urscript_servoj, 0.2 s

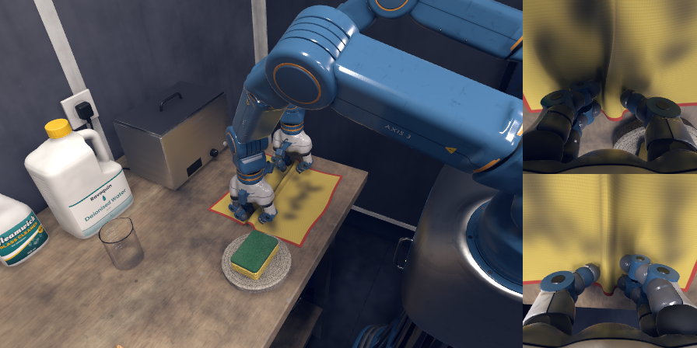R joints -11 67 -12 82 -16 35 17, 538 -104 23, -1 0 -100, 100 3 -1, 22, tips 0 -23 116, 15 21 117, -15 21 117. L joints -1 65 1 85 -37 36 34, 529 112 22, 0 0 -100, -100 -2 0, 23, tips 0 24 115, 15 -21 117, -15 -23 117. Torso joints 312. Camera 161 608 647, 44 -64 -63, -85 -53 -5
servoj([-0.1850, 1.1704, -0.2116, 1.4343, -0.2721, 0.6049, 0.3020]) # right
rq_move(207) # right
set_thumb([0.000, -0.023, 0.116]) # right
set_index([0.015, 0.021, 0.117]) # right
set_middle([-0.015, 0.021, 0.117]) # right
servoj([-0.0249, 1.1308, 0.0117, 1.4917, -0.6391, 0.6329, 0.5956]) # left
rq_move(204) # left
set_thumb([0.000, 0.024, 0.115]) # left
set_index([0.015, -0.021, 0.117]) # left
set_middle([-0.015, -0.023, 0.117]) # left
set_torso([0.312])

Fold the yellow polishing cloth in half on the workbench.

servoj([-0.1810, 1.1837, -0.2109, 1.4136, -0.2721, 0.6071, 0.3000]) # right
rq_move(226) # right
set_thumb([0.000, -0.020, 0.116]) # right
set_index([0.015, 0.016, 0.117]) # right
set_middle([-0.015, 0.016, 0.117]) # right
servoj([-0.0212, 1.1416, 0.0139, 1.4721, -0.6381, 0.6391, 0.5880]) # left
rq_move(219) # left
set_thumb([0.000, 0.021, 0.115]) # left
set_index([0.015, -0.015, 0.117]) # left
set_middle([-0.015, -0.019, 0.117]) # left
